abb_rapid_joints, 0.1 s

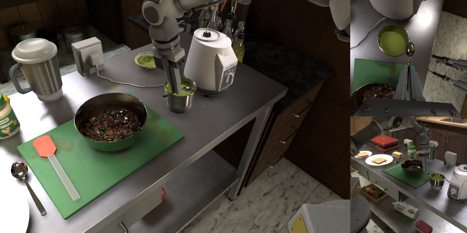R joints -34 59 24 65 -33 69 -78, 471 401 146, 6 -20 -98, -63 -77 12, 6. Torso joints 430. Camera -145 390 621, 72 1 -69, 6 -100 5
MoveAbsJ [-33.7,59.1,24.0,64.9,-33.5,69.1,-78.4], vmax, fine, tool0;
g_MoveTo 5.6;
Set_torso [430.0];

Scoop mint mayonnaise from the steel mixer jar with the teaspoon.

MoveAbsJ [-27.1,64.7,31.0,52.5,-25.8,71.4,-89.1], vmax, fine, tool0;
g_MoveTo 0.4;
